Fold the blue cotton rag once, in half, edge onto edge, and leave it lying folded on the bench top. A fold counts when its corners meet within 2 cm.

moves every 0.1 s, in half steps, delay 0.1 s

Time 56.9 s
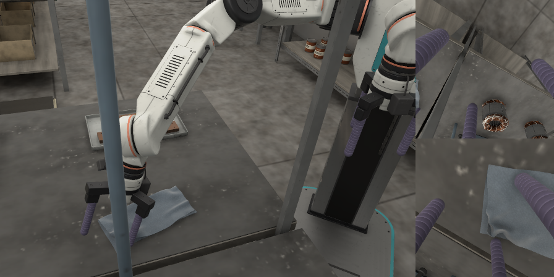C535 R455666388472594481498520598100e521559473 L592607406500600500592500460116e674494433

R504500489
hold
R504500497
hold
hold
hold
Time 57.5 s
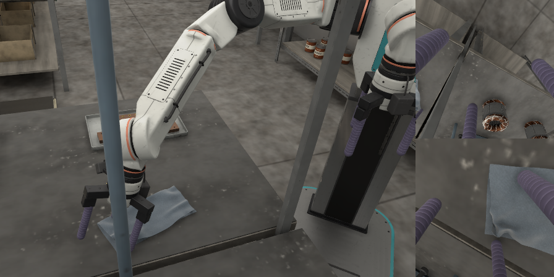C535 R455665385472594481498520598108e522561471 L592607406500600500592500460116e674494433

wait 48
R504484499
R504468501498502500467
R507468507500512500500
R512478514502522498460e505492493
R514486514504526497460e508500489
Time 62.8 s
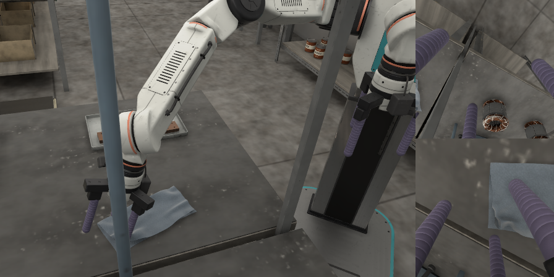C535 R457660386471594483507520598066e522556472 L592607406500600500592500460116e674494433

R512492514504528497460
R514498512504528497467
R514502514504528497500
R515508516504528497500
R515512516504528497500
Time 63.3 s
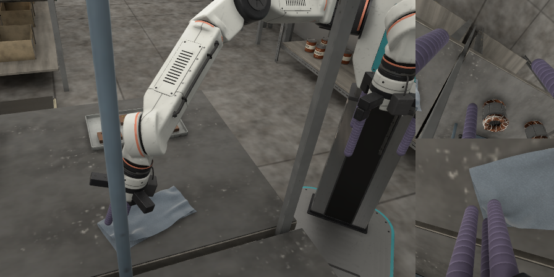C535 R459661389471595493531517594016e525555469 L592607406500600500592500460116e674494433

R514518514502528498500
R514520512502526498500
R509518509500516498500
R505516505
R503510504494500501500
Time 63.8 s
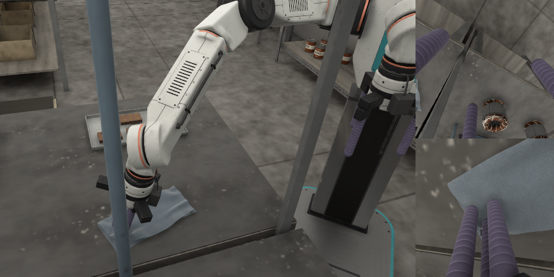C535 R462667392472596500550515585016e527557465 L592607406500600500592500460116e674494433

R502504502492498499508
R502500500
R500500498498500500519
R499500494500500502500
R499502492504500499515
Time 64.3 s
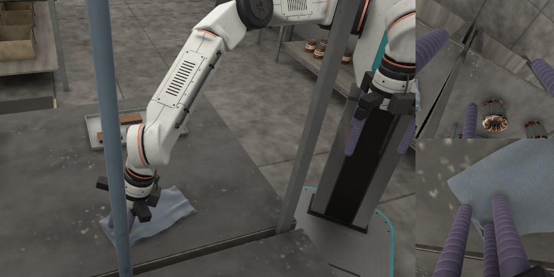C535 R461667391472596496550518585035e526558466 L592607406500600500592500460116e674494433

R498502490504500499500
R497502492502500500512
R496502490500500502500
R497502492502500502510
R496502490
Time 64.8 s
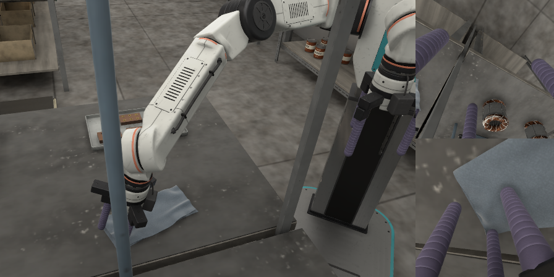C535 R459667388472596499550515585069e529564462 L592607406500600500592500460116e674494433

R498502490500498500505
R498500490
R499500494496500501500
R499496496488500502500
R502492500478500502500
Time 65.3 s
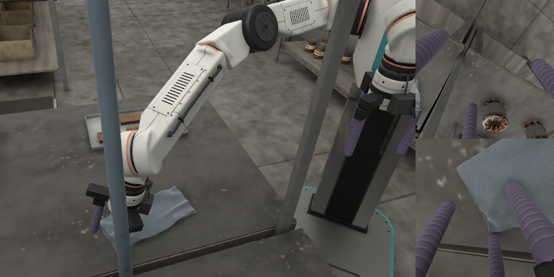C535 R458667385473596498550516585074e530568460 L592607406500600500592500460116e674494433

R504494501480500501500
hold
hold
hold
R505484503502492498500
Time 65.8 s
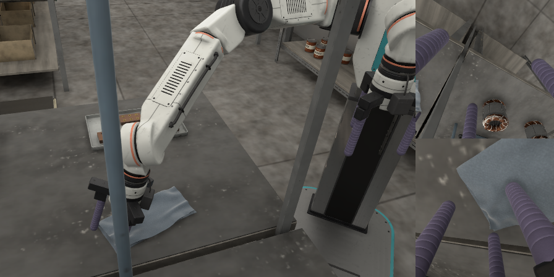C535 R458666385472595489550525583074e526560466 L592607406500600500592500460116e674494433

R506464509505484495517
R507444521505480495500
R510434539508480497525
R512434559508480497500
R516442572507482495517e474446567
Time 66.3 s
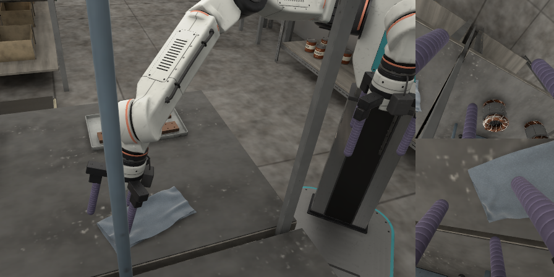C535 R459654391477597490537519591099e523551472 L592607406500600500592500460116e674494433

R515454581509482494500e475458571
R515464579510480496508e479468568
R513474567510480496500
R511482553509484494500
R507490529508490497500
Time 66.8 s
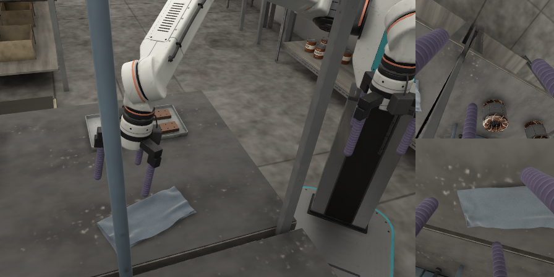C535 R463644412483598493519510598116e517537495 L592607406500600500592500460116e674494433

R504496510
hold
hold
hold
hold
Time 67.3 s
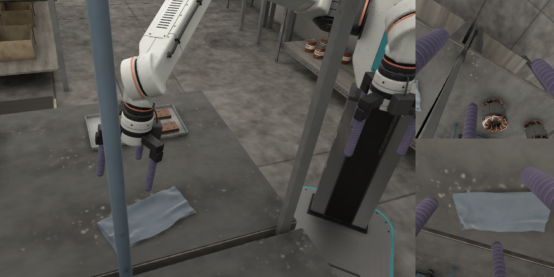C535 R463644413483598494517508598116e516537495 L592607406500600500592500460116e674494433

R503496504
R503496504
hold
hold
R495504481496492503467
R486514454493484505460
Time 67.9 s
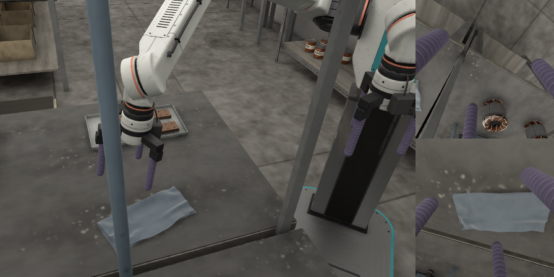C535 R463644413483598494517508598116e516537495 L592607406500600500592500460116e674494433

R481524434493482507460
R479534422493482507460
R479546420493482507460
R480556428491482508460
R487558447493488505460e521574440
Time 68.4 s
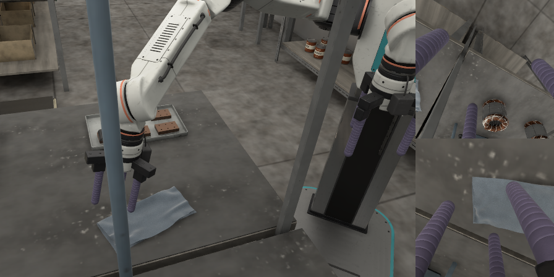C535 R457654393480597485499515599059e519555478 L592607406500600500592500460116e674494433

R493554467497496505470
R497540482
R501528494
R502516500
R502512502498500500509
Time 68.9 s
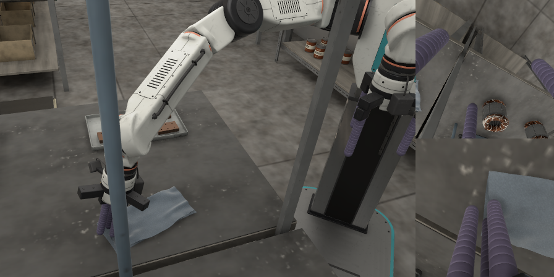C535 R454666387479596483495516599015e522565471 L592607406500600500592500460116e674494433

R504504499
R506500497500500500520
R505500495
R505502493502500502510
R504502489502500502500
